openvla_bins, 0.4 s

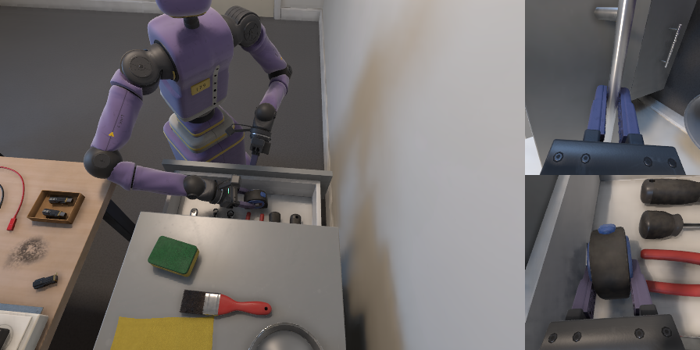R -35 73 858, 86 23 46, 6 84 -54, 32. L -33 -23 914, -24 97 6, 5 -5 100, 12. Camera 799, 0 -54 -84

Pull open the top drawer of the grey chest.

128 128 129 129 129 127 172 128 128 128 128 128 128 0
